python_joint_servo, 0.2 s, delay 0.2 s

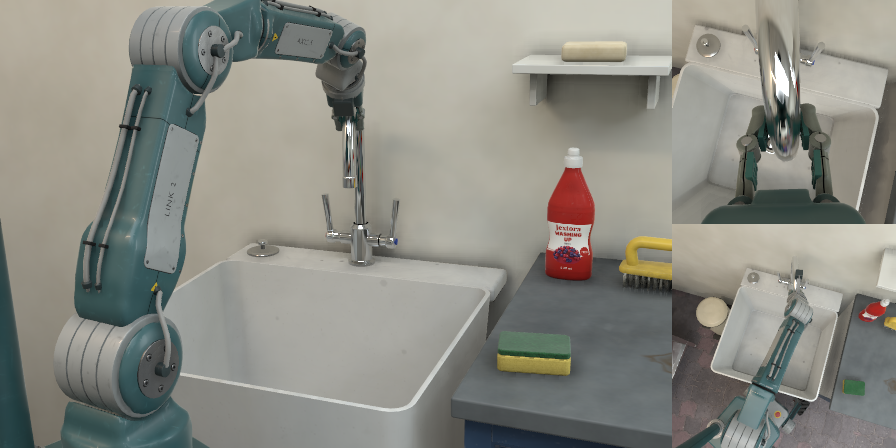R joints -16 18 81 23 44 -35, 613 228 1168, 51 42 -75, 64 -76 0, 22. Base. Camera -409 -838 1431, 65 70 -29, 73 -68 -3
arm.servo_j([-0.284, 0.322, 1.415, 0.395, 0.761, -0.616])
arm.gripper.move(0.022)
base.move(0.000, 0.000, 0.000)

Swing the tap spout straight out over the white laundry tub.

arm.servo_j([-0.393, 0.279, 1.477, 0.133, 0.668, -0.202])
arm.gripper.move(0.000)
